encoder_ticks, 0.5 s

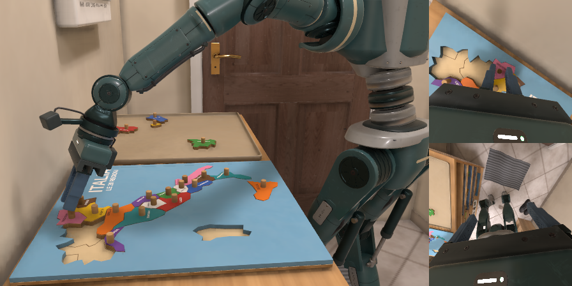R joints 96 34 -61 118 -69 115 -90, 332 -120 331, 0 0 -100, 0 -100 0, 110. L joints 62 111 -115 60 -62 29 -157, 62 852 53, 7 44 -90, 99 -17 0, 22. Torso joints 442. Base. Camera -607 1014 375, 77 -55 -32, -59 -81 0
3139,2436,1354,3393,1266,3361,1027,110,2758,3313,739,2733,1344,2382,259,22,442,0,0,2048

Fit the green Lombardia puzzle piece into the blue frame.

3139,2435,1354,3393,1266,3361,1027,110,2730,3332,785,2751,1324,2401,271,27,442,0,0,2048
